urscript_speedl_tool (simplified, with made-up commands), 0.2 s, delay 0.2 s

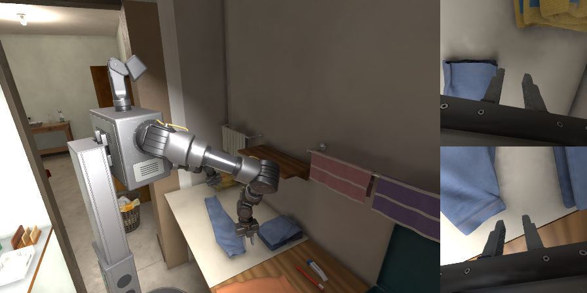R 100 806 850, 8 100 2, 97 -9 23, 29. L -55 806 1379, 26 95 15, 93 -29 21, 30. Base. Camera 874, -2 33 94, 100 5 0

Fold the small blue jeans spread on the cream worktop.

right: speedl(in_tool([-0.005, -0.038, -0.023, 0.02, 0.12, -0.67]), a=5)
right: rq_move(183)
left: speedl(in_tool([-0.003, -0.030, -0.020, 0.05, -0.05, 0.60]), a=5)
left: rq_move(183)
set_base([0.000, 0.000, 0.00])
